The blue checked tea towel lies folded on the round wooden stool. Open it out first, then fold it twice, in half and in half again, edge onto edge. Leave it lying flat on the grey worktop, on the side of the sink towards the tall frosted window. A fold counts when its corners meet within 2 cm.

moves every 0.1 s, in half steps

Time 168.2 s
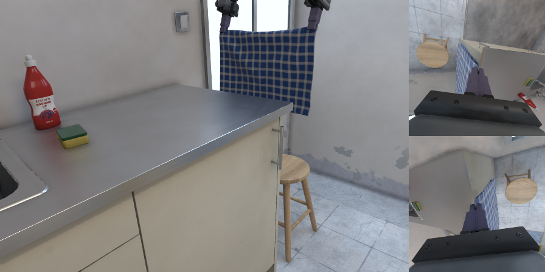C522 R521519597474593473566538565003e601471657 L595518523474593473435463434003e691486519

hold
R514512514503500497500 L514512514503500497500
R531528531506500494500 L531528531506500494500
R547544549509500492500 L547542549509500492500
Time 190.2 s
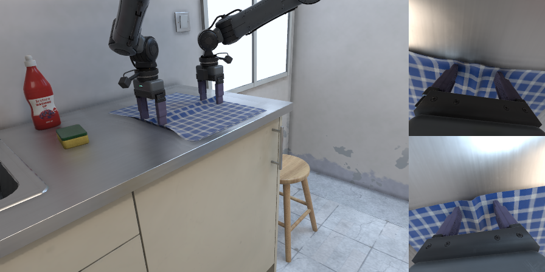C522 R503574511500600500571500429073e580484483 L457574463500600500429500570083e478478390

L503510494500500500490
hold
L504510493500500500490
L504510493500500500490
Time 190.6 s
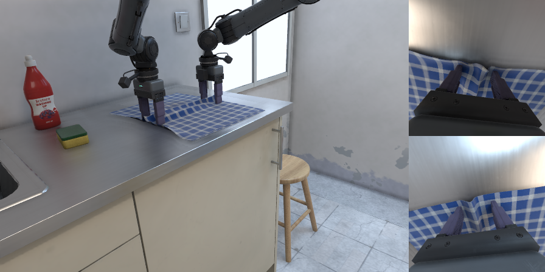C522 R503574511500600500571500429063e580484483 L457574463500600500429500570064e478478390

R509512494500500500490 L503510494500500500490
R509512494500500500490 L503510494500500500490
R507512496499500499490 L506510494500500500490
L506510494500500500490
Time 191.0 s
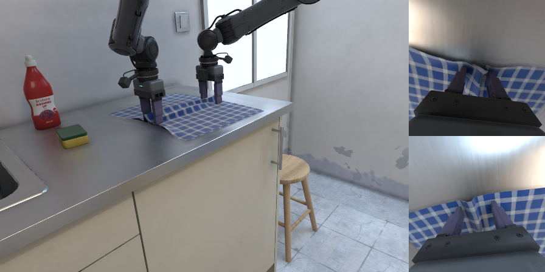C522 R503574511501600500571500429062e580484483 L457574463500600500429500570045e478478390

L504510493500500500490
R507512493500500500490 L503510494499498499490
R507512493500500500490 L503510494499498499490
R506512494497500500490 L504510496500500500490
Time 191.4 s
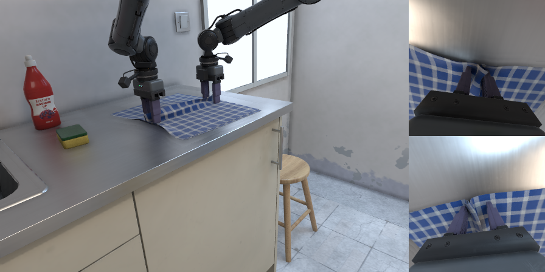C522 R503574511500600501571500429038e580484483 L456574463500600500429500570025e478478391

R507512496497500500490 L504510493500500500490
R507512496500500500490 L504510493500500500490
R507512496500500500490 L504510493500500500491
R506512494499500499490 L504510493499500499492
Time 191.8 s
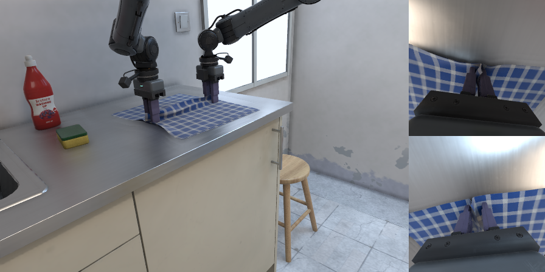C522 R503574511500600501571500429019e580484483 L457574463500600500429500570011e478478390

R506512494499500499490 L503510494499500499494
R506512494500500500491 L503510494500500500494
R506512494499500501492
R507512496497500500494
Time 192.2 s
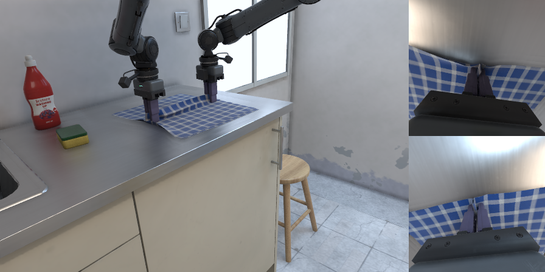C522 R503574511500600500571500429010e580484483 L457574463500600500429500570007e478478390

R507512493499500499495
R507512493
hold
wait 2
R507494493 L506492492
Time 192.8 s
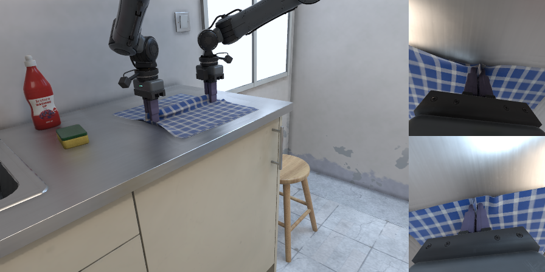C522 R503574511500600500571500429007e580484483 L457574463500600500429500570007e478478390

R509474492 L506472492
R507458493 L503454494
R503448497 L501446499
R504454499500498500500 L503454497
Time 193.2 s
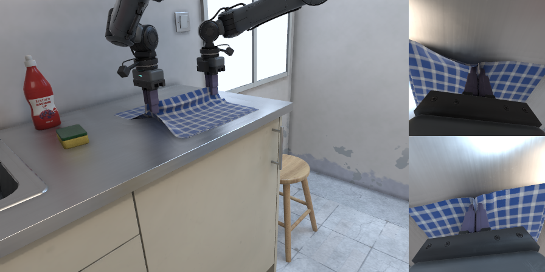C522 R504566509500600500571500429007e583486479 L458565462500600500429500570007e479480387

R504466499 L501466496
R501482499 L500482497
hold
hold
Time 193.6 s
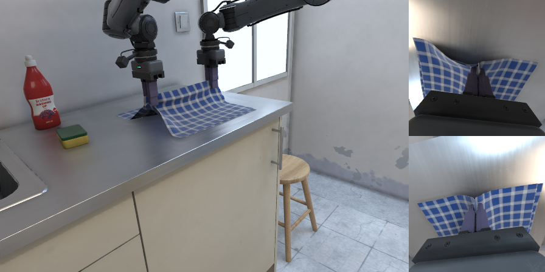C522 R505561509500600500571500430007e584486477 L458561461500600500429500570007e480480386

hold
hold
hold
L500500503e513504502
Le531512500
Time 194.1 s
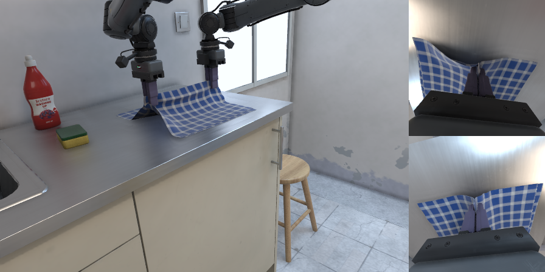C522 R505561509500600500571500430007e584486477 L458560462500600500429500570007e481481386

R501500501 Le541516496
Le542516495
Le540514495
Le537512495
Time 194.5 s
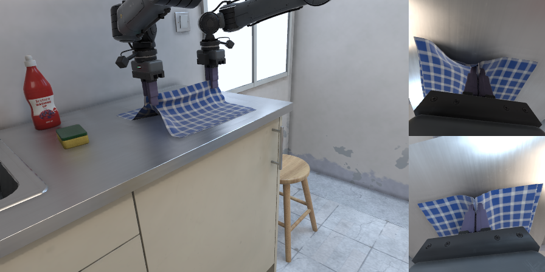C522 R505561509500600500571500430007e584486477 L458561462501600500429500570007e491484386

Le534508495
Le530506496
L501500499e527506496
R503486497 L503486497e526506495
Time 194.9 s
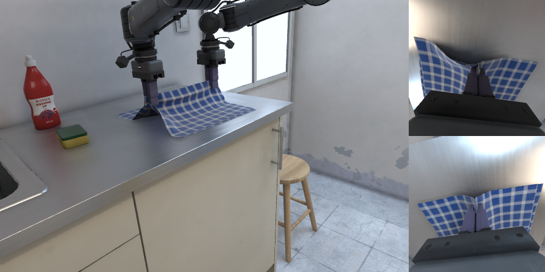C522 R505561509500600500571500430007e584486477 L458560462501600500429500570007e498486385

R507464493 L507466493
R511446486 L513446487
R516436482500502500500 L520436483
R526432475501502501500 L527432476501498501500
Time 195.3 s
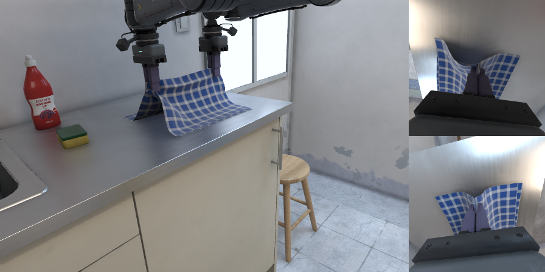C522 R508548506499600500571500429007e585487468 L461548459500600501429499570007e505487382

R534432469504500504500 L533434468501498504500
R542434459506500506500 L540436461504500507500
R546436455508500506500 L546434458507500507500
R547438454508500506500 L550436454506500506500
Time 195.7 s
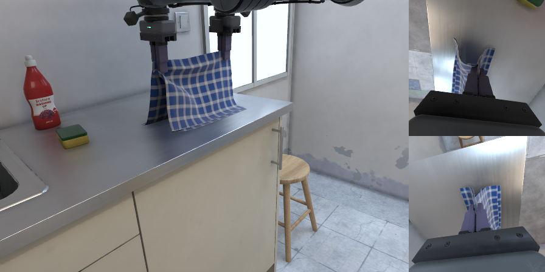C522 R517533497495600505571508430007e593488454 L470533450495600505428493569007e517488373

R550440451507500507500 L551440453506500506500
R552448447506500506500 L552450450507500507500
R554460444504500504500 L556462446506500506500
R556474443503500503500 L557474444
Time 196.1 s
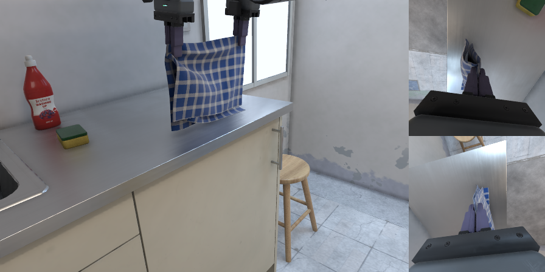C522 R529522485490599510570514430007e607485441 L482522438490599510429486569007e528486359

R557486444 L559484446
R557496444 L557494444
R557502441 L557502444
R557504441 L559504443
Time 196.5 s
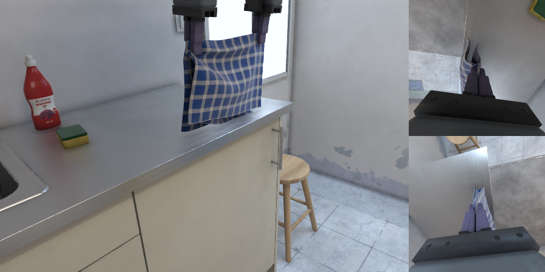C522 R542522473490599510570514430007e625480439 L495521426490599509429487569007e532481341

R559504443 L559506443
R556506443 L557506444
R554506444e567474566 L556504446
R547504454e549478561 L547504454
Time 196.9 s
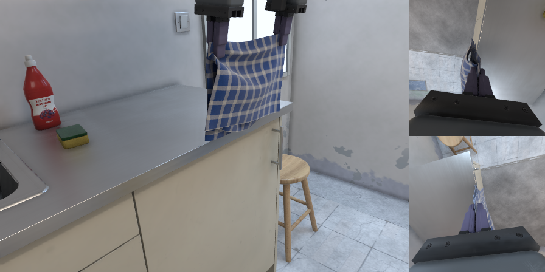C522 R554522460490599510570514430007e643474452 L508522413490599509429486569007e522473323

R536504465e529484550 L534504466
R519504482e512492530 L519502482
R506502494e504498507 L509502494
Re500500497
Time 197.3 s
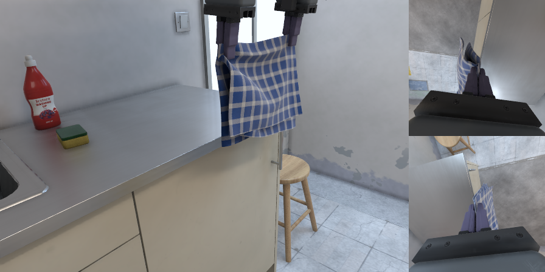C522 R558523457490599510570514430007e647471460 L512523410490599509429487569007e514470317

L500500500
hold
hold
hold
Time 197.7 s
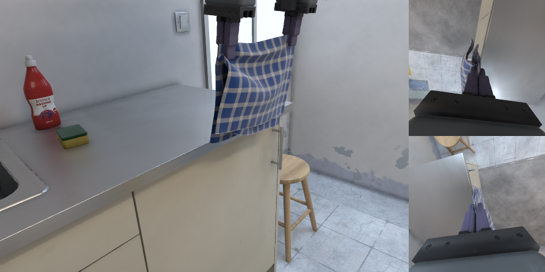C522 R558523457490599510570514430007e647471459 L512523410491599509429487569007e514470317

hold
hold
hold
hold
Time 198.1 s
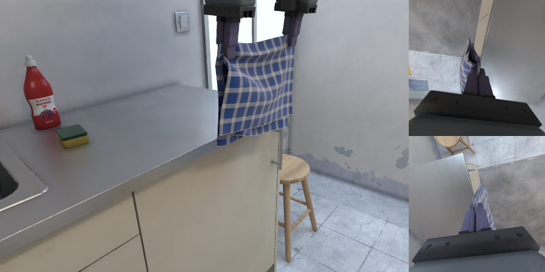C522 R558523457490599510570514430007e647471459 L512523410491599509429487569007e515470317

hold
hold
hold
hold
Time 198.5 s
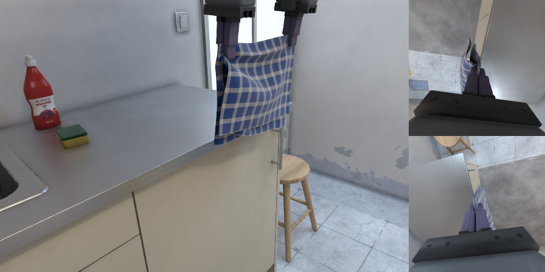C522 R558523457490599510570514430007e647471459 L512523410491599509429487569007e514470317

hold
hold
hold
hold
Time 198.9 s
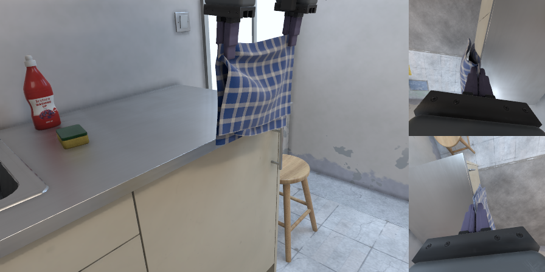C522 R558523457490599510570514430007e647471459 L512523410491599509429487569007e514470317

hold
hold
hold
hold
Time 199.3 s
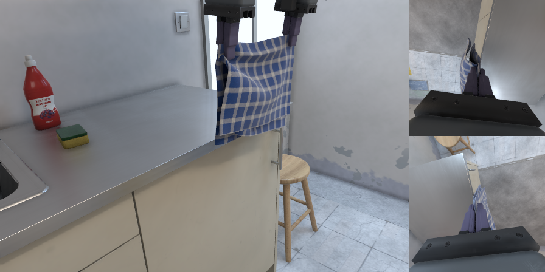C522 R558523457490599510570514430007e647471459 L512523410491599509429487569007e514470317

hold
hold
hold
hold
hold
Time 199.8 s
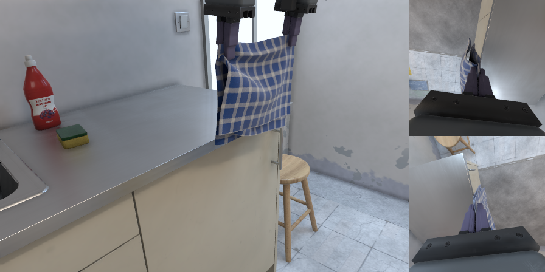C522 R558523457490599510570514430007e647471459 L512523410491599509429487569007e514470317

hold
hold
hold
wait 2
R500524500499500499500 L499524499499500499500
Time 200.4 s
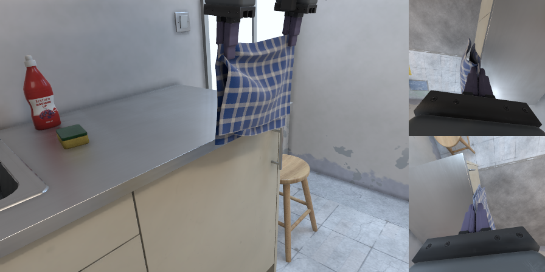C522 R558523457490599509570513430007e647471459 L512523410491599509429487569007e514470317

R500548500497500497500 L499548499497502497500
R497560503497500497500 L497562500497502497500
R497566503496498496500 L497566503496500496500
R490566513494498494500 L487568510494500494500
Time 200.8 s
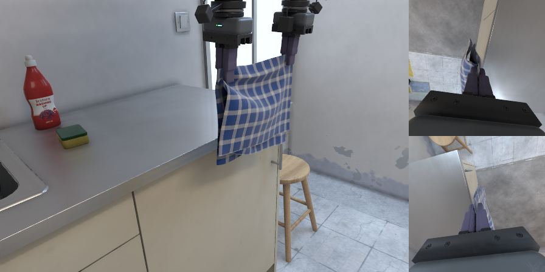C522 R557537458493600507571510430007e642474473 L511537410494600506429491570007e506471320

R480562522493500493500 L480564520494500494500
R463554533492500491500 L464554535493500493500
R451546545492500491500 L450544546492500491500
R450538552492500491500 L448538550492500491500
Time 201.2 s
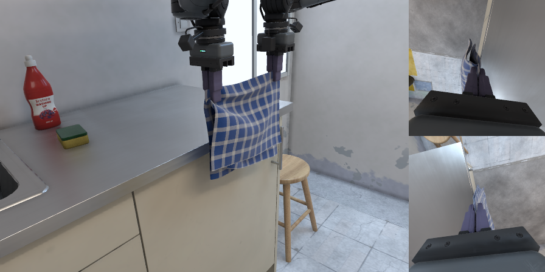C522 R549549466500600500571500430007e631481462 L502549418500600500429500570007e520479333

R444532557492500491500 L443532556490500493500
R441530557492500491500 L441530557490500493500
R443530556492500491500 L444530557492500491500
R443528556493500493500 L443530556492500491500
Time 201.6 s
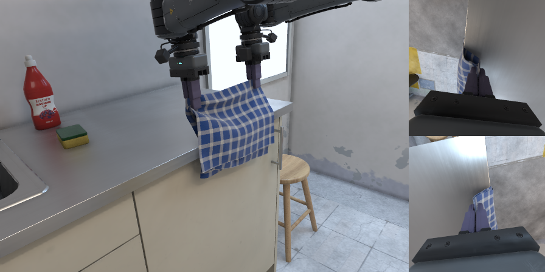C522 R536556478506600493571490430007e608487451 L490556431507600494429509570007e525486357

R443528556494500491500 L443528556493500493500
R446526556494500491500 L444526554492500494500
R447522552493500493500 L447522552492500494500
R450520549494500494500 L450520549494500494500
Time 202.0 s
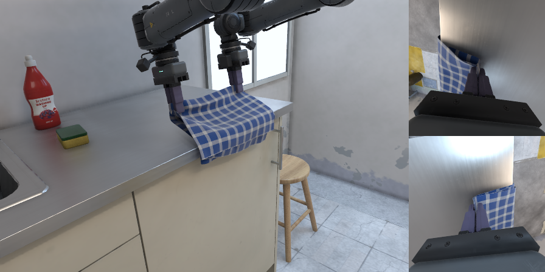C522 R524562490512598487570482431007e590488462 L478562443512598487430518569007e514488375

R451518547496500496500 L453518546496500496500
R454516548496500496500 L453516546496500496500
R451516547494500494500 L451516547494500494500
R451518547494500494500 L451516547494500494500
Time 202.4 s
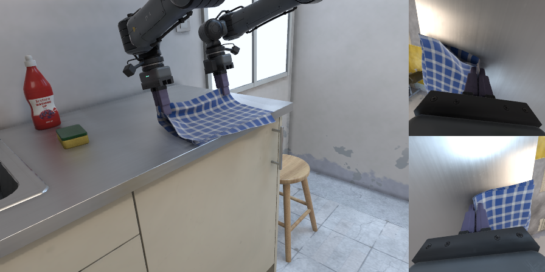C522 R513566500517597483569476432007e577485476 L467566453517597483431524568007e500485389

R451516547496500496500 L451516547496500496500
R453516546496500496500 L453516546496500496500
R454516545494500494500 L453516546494500494500
R460512539496500496500 L460514542496498496500
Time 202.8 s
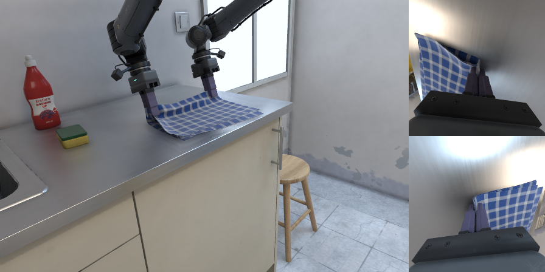C522 R503570511521596480568471433007e561475491 L456570464521596479432529567007e484475406

R469508531497500497500 L470510529497498497500
R486508514 L487508510
L494502503
hold
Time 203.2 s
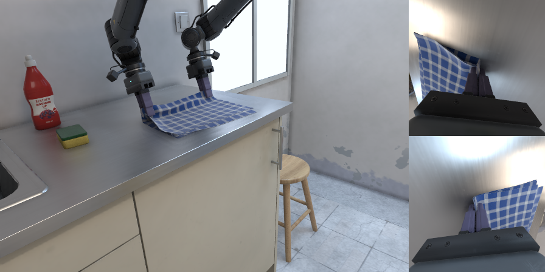C522 R500571513522595479568469433007e552468496 L454571466522595479432531567007e477466416

hold
hold
hold
R501500501500500500522 L501500499500502500521
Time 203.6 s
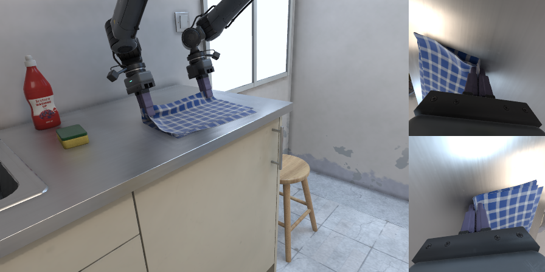C522 R500571513522595479568470433007e552468496 L454571466522595479432530567007e477466416

hold
R500500500
hold
hold
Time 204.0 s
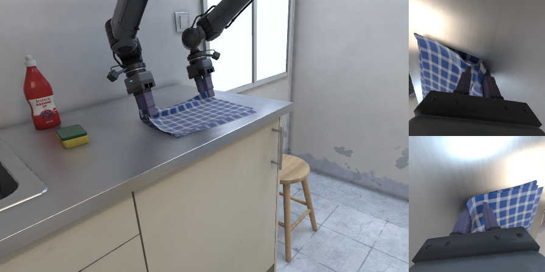C522 R500571514522595479568470433029e552468496 L454571466521595479433530567028e477466415

hold
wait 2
R494480506506502506500 L493482507506498506500
R490462510513502513505 L490464513511496511503
R499460504513506513500 L497462503511492514500
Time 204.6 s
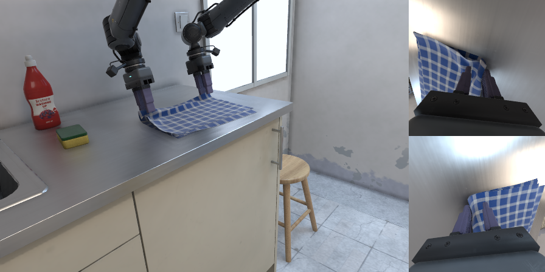C522 R499567515517597483569476431029e558472494 L452567468517597483430524567028e480471410

R506462494513514510508 L507462499511488514509
R513462487514522511500 L516462493511480514500
R523464480514528511505 L524462488511472514505
R531466475514530509500 L531468483508468514500
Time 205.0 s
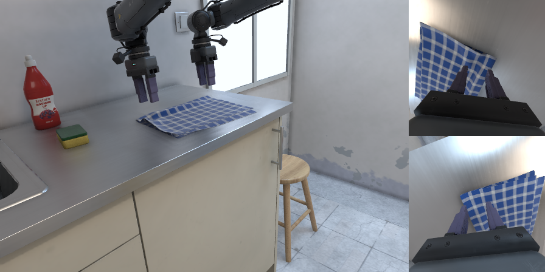C522 R501558512506599492559490420042e572482484 L455558467508599493419510558042e491482396

R531468475513530507503 L533472485508468514500
R531474475510532507500 L536478485507468510500
R531482475507534504500 L537488486504468507500
R530490476504534501500 L536494488501468504500
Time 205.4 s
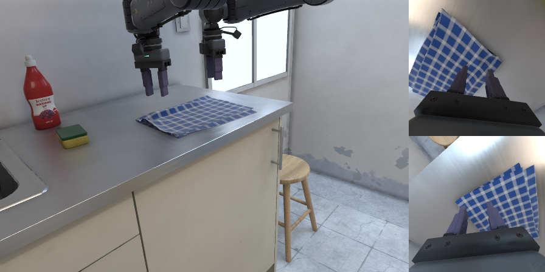C522 R508552507500600499537499407045e584487472 L463553463500600499407501536042e501486385

R526492478500534500500 L533498488501468501505
R529494478500536500500 L534502489500468500500
R530496476500536500500 L538506488500468500500
R530498476500536500500 L538508488500468500500
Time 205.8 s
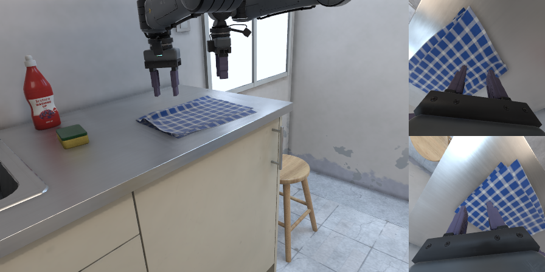C522 R515551502500600500511500401045e591488464 L471554460500600500401500512047e506488380

R530500476500534500500 L538510488500468500500
R531500475501534499500 L538510488500468500500
R533498476500536500500 L540510486500466500500
R531498475500536500500 L538510488500468500500
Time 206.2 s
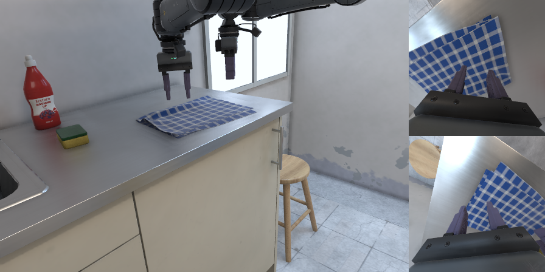C522 R521550497500600500487500401045e599488459 L479555458500600500401500490047e510488374

R530500476500534500500 L538508488500468500503
R531500478500534500500 L538508488500468500500
R533498476500536500500 L540510486500468500500
R531498475499536499500 L538510488500468500500
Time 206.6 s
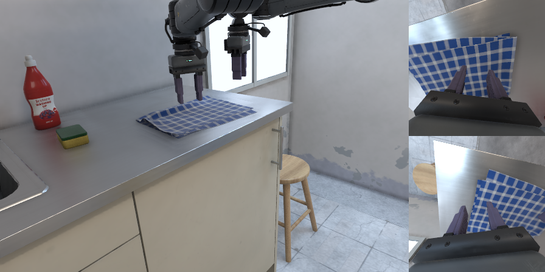C522 R529550491500600500457500410045e608487454 L488558455500600499408500462047e512488369

R531500475499534499500 L538510488500468500503
R530500476500532500500 L537508489500470500503
R530500479500532500500 L536508488500472500503
R521498485500524500500 L527506490500478500494
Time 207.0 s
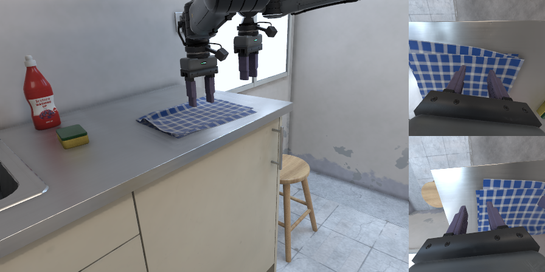C522 R534550486500600500438500422045e616485451 L496559453500600500417500444050e514488365

R514500489500516500500 L517504495500484500500
R506500494500508500500 L508502500
hold
hold
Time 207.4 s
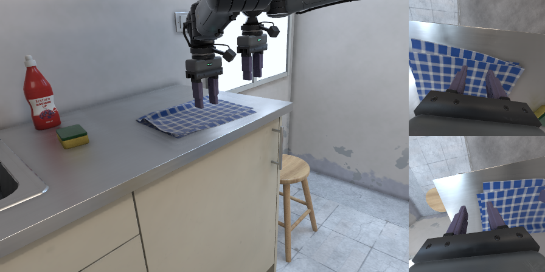C522 R537550484500600500430500429045e619484450 L499560451500600499423500436044e514488364

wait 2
B500499500
B498491500
B494478500
B490463500
